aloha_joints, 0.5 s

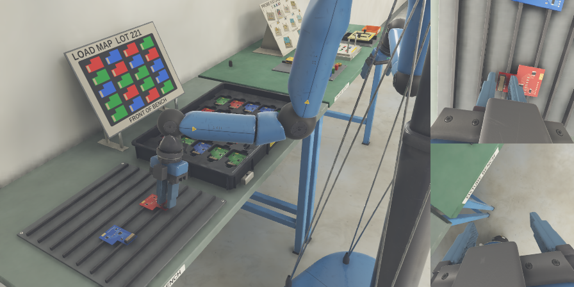R joints 51 -11 121 10 -86 -23, 341 -474 114, 39 -20 -90, -45 -89 0, 94. L joints 50 2 94 -13 -89 58, 302 554 31, -8 24 -97, 95 31 0, 25. Torso joints 799. Base. Camera -486 962 729, 69 -51 -51, -62 -79 -4
[0.871, 0.041, 1.648, -0.220, -1.553, 1.005, 0.26, 0.888, -0.201, 2.110, 0.179, -1.493, -0.395, 1.00, 0.799, 0.000, 0.000, 0.000]

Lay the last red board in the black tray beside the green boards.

[0.871, 0.041, 1.649, -0.219, -1.553, 0.996, 0.00, 0.887, -0.201, 2.110, 0.178, -1.493, -0.395, 1.00, 0.799, 0.000, 0.000, 0.000]
